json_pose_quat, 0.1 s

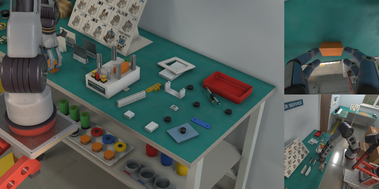R 628 306 39, -10 2 -99, -13 -99 0, 66, tips 18 -41 146, 18 41 146, -18 41 146, -18 -41 146. Base. Camera -389 -1053 1100, 62 51 -59, 64 -76 2
{"arm": {"position": [0.628, 0.306, 0.039], "rotation": [0.005, -0.997, 0.064, 0.051], "gripper": 0.066, "thumb": [0.018, -0.041, 0.146], "index": [0.018, 0.041, 0.146], "middle": [-0.018, 0.041, 0.146], "ring": [-0.018, -0.041, 0.146]}, "base": [0.000, 0.000, 0.000]}

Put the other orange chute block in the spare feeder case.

{"arm": {"gripper": 0.062, "thumb": [0.018, -0.039, 0.146], "index": [0.018, 0.038, 0.146], "middle": [-0.018, 0.038, 0.146], "ring": [-0.018, -0.038, 0.146]}}
